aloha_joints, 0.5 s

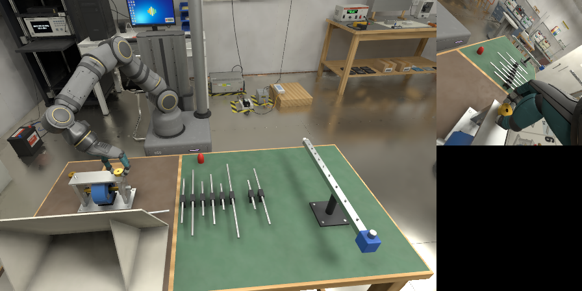R joints 59 28 39 89 19 78 -110, 442 -109 134, 1 0 -100, 15 99 0, 23, tips 13 20 105, 17 57 106, 3 56 105. Torso joints 487. Base. Camera 1022 159 637, -80 5 -60, 9 100 -2
[1.036, 0.497, 0.673, 1.562, 0.332, 1.360, -1.921, 0.29, 0.013, 0.020, 0.105, 0.017, 0.057, 0.106, 0.003, 0.056, 0.105, 0.487, 0.000, 0.000, 0.000]

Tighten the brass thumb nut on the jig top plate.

[1.111, 0.083, 0.616, 2.019, 0.692, 0.789, -1.401, 0.06, 0.015, 0.047, 0.094, 0.017, 0.040, 0.099, 0.003, 0.047, 0.102, 0.487, 0.000, 0.000, 0.000]
